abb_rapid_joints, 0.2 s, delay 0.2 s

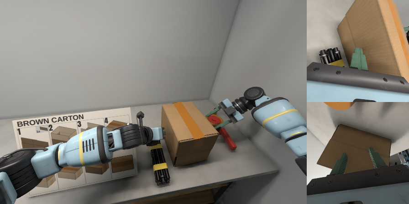R joints 88 35 -42 47 96 -93 59, 637 -306 936, 4 69 -72, -80 -41 -43, 60. L joints 87 24 -79 101 34 -46 77, 574 -46 918, 58 -59 -57, -34 -80 49, 0. Torso joints 433. Base. Head 0 34. Camera 188 0 1361, 83 0 -56, 0 -100 0
T_ROB_R: MoveAbsJ [88.3,35.3,-42.3,47.0,96.5,-92.7,59.0], vmax, fine, tool0;
T_ROB_R: g_MoveTo 59.8;
T_ROB_L: MoveAbsJ [86.9,24.3,-79.1,100.7,33.8,-46.3,76.6], vmax, fine, tool0;
T_ROB_L: g_MoveTo 0.0;
Set_torso [432.5];
Set_base [0.0,0.0,0.0];
Set_head [-0.1,34.3];

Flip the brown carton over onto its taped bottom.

T_ROB_R: MoveAbsJ [81.3,36.9,-38.9,56.8,100.7,-84.9,71.8], vmax, fine, tool0;
Set_base [0.2,0.1,0.0];
Set_head [-0.1,34.4];
